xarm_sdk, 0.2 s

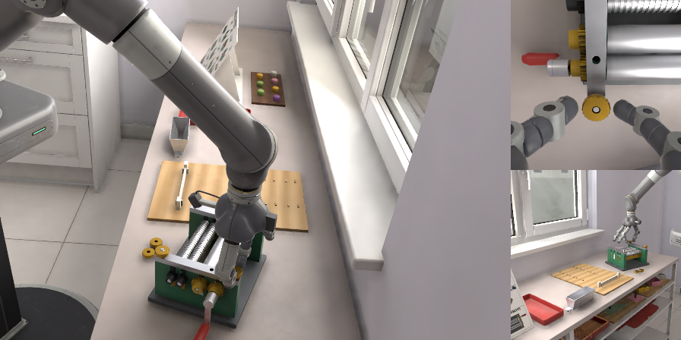R 663 84 147, 0 0 -100, -11 99 0, 36, tips 0 -31 176, 30 120 161, 0 29 178, -30 118 163. Base. Camera 961 -597 858, -32 78 -54, 89 44 10
arm.set_servo_cartesian([662.7, 83.5, 147.2, -179.9, -0.1, -174.0])
arm.set_gripper_position(202)
arm.move_thumb(0.0, -30.7, 175.6)
arm.move_index(30.3, 120.1, 161.1)
arm.move_middle(0.0, 28.7, 178.4)
arm.move_ring(-30.3, 117.6, 162.8)
base.move(0.0, 0.0, 0.0)

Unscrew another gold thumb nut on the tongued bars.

arm.set_servo_cartesian([662.0, 82.4, 148.1, -179.9, -0.1, -200.5])
arm.move_thumb(0.0, -31.1, 175.5)
arm.move_index(30.3, 123.4, 157.7)
arm.move_middle(0.0, 28.8, 178.4)
arm.move_ring(-30.3, 124.7, 156.8)
